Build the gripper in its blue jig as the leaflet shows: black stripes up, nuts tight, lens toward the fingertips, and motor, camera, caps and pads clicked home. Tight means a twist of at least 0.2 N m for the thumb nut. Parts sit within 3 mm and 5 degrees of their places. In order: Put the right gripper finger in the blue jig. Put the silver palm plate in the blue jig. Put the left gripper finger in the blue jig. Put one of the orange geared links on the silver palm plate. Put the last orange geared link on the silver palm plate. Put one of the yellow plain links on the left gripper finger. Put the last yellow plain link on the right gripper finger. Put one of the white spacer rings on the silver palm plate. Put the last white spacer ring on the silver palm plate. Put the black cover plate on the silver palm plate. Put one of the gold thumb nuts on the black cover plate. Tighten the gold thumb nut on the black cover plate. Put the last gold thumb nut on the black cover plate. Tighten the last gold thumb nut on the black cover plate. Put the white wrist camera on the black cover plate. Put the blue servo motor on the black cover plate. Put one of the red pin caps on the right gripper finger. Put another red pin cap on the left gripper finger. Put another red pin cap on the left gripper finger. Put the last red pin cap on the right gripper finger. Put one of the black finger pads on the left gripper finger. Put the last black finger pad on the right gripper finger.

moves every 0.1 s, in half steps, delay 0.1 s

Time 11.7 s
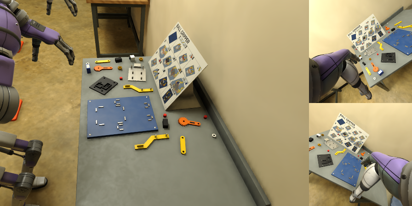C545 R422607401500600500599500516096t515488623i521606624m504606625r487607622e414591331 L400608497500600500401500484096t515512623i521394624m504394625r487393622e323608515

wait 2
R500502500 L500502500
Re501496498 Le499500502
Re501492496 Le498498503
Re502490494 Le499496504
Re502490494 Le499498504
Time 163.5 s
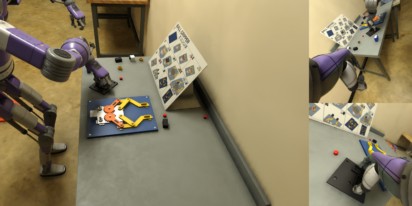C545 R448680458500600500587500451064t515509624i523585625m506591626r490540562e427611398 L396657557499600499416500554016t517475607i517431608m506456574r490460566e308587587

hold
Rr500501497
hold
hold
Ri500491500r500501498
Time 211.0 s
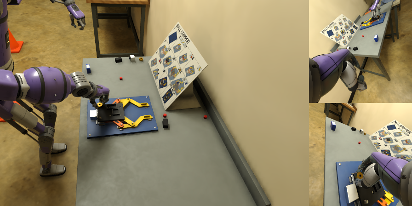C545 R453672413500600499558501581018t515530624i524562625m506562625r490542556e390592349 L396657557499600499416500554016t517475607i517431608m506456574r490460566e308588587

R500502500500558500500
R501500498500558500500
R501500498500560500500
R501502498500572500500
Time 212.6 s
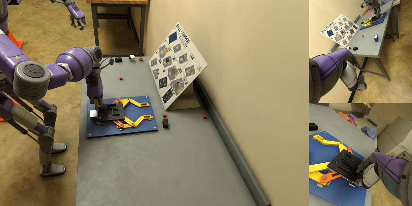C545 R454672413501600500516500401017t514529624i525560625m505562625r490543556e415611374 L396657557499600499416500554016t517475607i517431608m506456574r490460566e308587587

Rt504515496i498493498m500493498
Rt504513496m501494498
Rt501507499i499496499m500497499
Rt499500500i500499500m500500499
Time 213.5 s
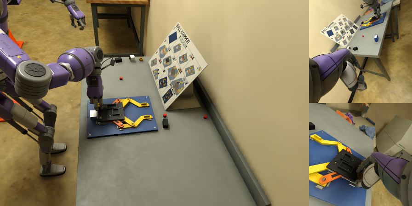C545 R453673413500600500515500401022t514527624i525563626m505564625r490543556e415610375 L396657557499600499416500554016t517475607i517431608m506456574r490460566e308588587

R501492498500452500500t500498500i500505500m500504500r500499502
R501494498500426500500t501500500r500499505
R500496500502402501500i499502500m501502500r500499506e457462439
R499500502502390501500r500499506
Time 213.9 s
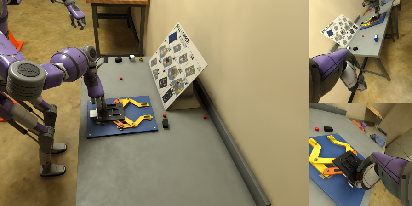C545 R454671413500600499548499412029t514524624i525568626m505568625r490542558e412607369 L396657557499600499416500554016t517475607i517431608m506456574r490460566e308588587

R499500502501386498500r500499505
R500500500501384498500r500499504
R500500500502386501500
R500498500502396501500
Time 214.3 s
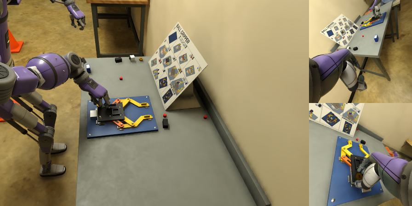C545 R454671413500600499598500478029t515525624i523568625m506569625r490540565e398599354 L396657557499600499416500554016t517475607i517431608m506456574r490460566e308587587

R501498498503416499500
R500498500503428499500
R500498500503434499500
R501498498503438499500
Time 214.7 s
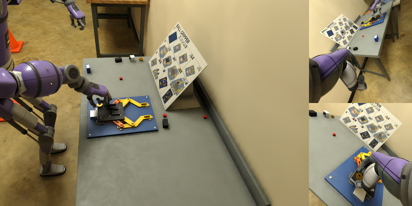C545 R453671414499600499589501545029t515525624i524569626m506569625r490540566e389593349 L396657557499600499416500554016t517475607i517431608m506456574r490460566e308587587

R504500498500440500500
R503500499500442500500
R500500500500442500500e520496509
R500500500500436500500
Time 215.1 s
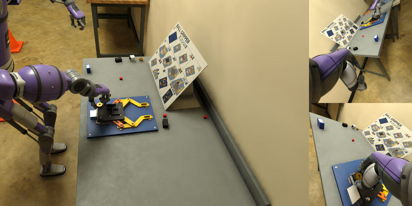C545 R453671413500600499560501580029t515525624i524569626m506569625r490540566e390592349 L396657557499600499416500554016t517475607i517431608m506456574r490460566e308587587

R502500501500430500500
R500500500502426501500
R500500500502410501500
R500500500500394500500
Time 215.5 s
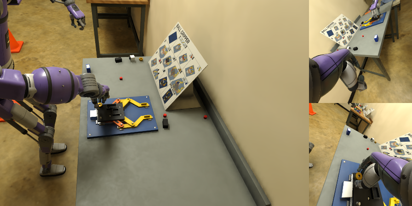C545 R454671413500600500505500600029t515525624i524569626m506569625r490540566e400595355 L396657557499600499416500554016t517475607i517431608m506456574r490460566e308588587

R500500500500384500500e577518564
R500500500497384501500
R502500501497388501500
R499502502497384501500e561504575
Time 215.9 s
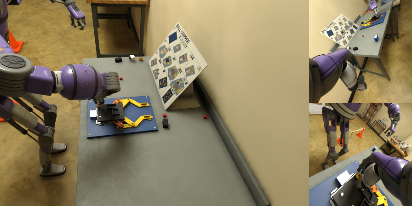C545 R454671413501600501436500576029t515525624i524569626m506569625r490540566e412598365 L396657557499600499416500554016t517475607i517431608m506456574r490460566e308588587

R500502500497384501500
R503500499497388498500
R501502498497392498500e528492541
R501504498496406499500
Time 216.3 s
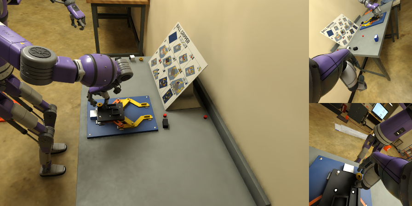C545 R454671414500600501400501490029t515525624i524569626m506569625r490540566e423598381 L396657557499600499416500554016t517475607i517431608m506456574r490460566e308587587

R503506499497432501500
R502506501498458499500
R500504500498478499500
R500502500
